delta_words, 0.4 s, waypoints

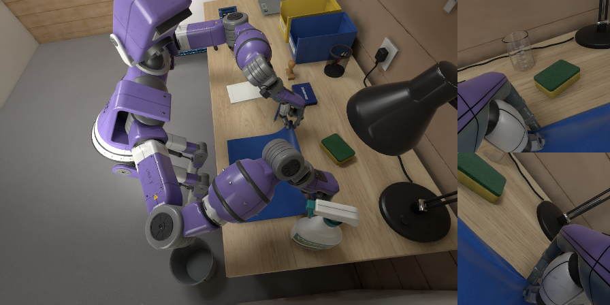R 177 609 209, 1 97 -25, 99 2 11, 0, tips 16 39 123, 16 55 124, 7 45 63, -10 43 56. L 153 610 466, 2 94 -34, -99 -2 -11, 0, tips 16 -38 123, 16 -55 124, 6 -45 63, -10 -43 56. Camera 672, -8 85 52, 100 10 0

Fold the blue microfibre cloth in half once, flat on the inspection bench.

R left 60 up 26 near 6 tipnear 1 tipleft 5t501511496i502488495m500500500r500499501 L left 61 up 26 near 5 tipleft 5t501486495i502513495m500500500r500500500
